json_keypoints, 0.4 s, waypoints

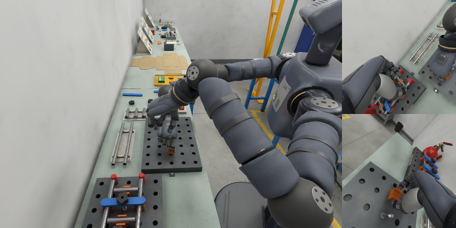R 510 221 939, 0 0 -100, -35 94 0, 14, tips 15 27 124, 15 67 125, 6 45 62, -10 43 56, -22 42 51. L 503 345 1135, 0 0 -100, -100 0 0, 17, tips 15 -25 125, 15 -69 125, 7 -43 75, -10 -40 66, -22 -39 60. Base. Camera 345 775 1504, 24 -79 -57, -95 -30 1
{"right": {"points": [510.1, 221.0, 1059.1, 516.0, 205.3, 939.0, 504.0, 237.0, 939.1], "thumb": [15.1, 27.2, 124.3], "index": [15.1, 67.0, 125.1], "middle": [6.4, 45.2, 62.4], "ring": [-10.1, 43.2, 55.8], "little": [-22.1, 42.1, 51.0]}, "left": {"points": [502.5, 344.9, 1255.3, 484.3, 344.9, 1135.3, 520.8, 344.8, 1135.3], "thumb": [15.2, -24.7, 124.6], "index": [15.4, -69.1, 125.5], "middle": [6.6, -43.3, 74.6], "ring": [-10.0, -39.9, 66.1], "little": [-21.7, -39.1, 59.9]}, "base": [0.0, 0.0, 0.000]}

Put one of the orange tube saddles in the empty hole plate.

{"right": {"points": [511.0, 220.9, 1054.7, 514.6, 211.7, 934.7, 507.4, 230.4, 934.7], "thumb": [16.1, 41.1, 120.9], "index": [17.1, 53.1, 121.1], "middle": [6.4, 45.3, 62.3], "ring": [-10.4, 42.6, 56.0], "little": [-21.7, 42.1, 51.2]}, "left": {"points": [502.5, 344.9, 1255.3, 484.4, 344.9, 1135.3, 520.7, 344.8, 1135.3], "thumb": [15.2, -24.3, 124.9], "index": [15.4, -69.5, 125.8], "middle": [6.6, -43.3, 74.7], "ring": [-10.1, -40.0, 66.9], "little": [-21.3, -39.1, 60.2]}}
